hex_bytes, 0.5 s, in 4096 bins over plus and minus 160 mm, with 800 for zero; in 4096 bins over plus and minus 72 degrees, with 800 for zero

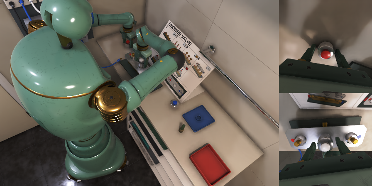R 57 847 781, 0 100 0, 70 0 -72, 64. L -34 944 1049, 0 100 0, 70 0 -72, 64. Base. Camera 1762, 5 84 55, 100 -6 0

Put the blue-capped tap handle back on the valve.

8008066F48008008006B08008008008008008006BD800800800
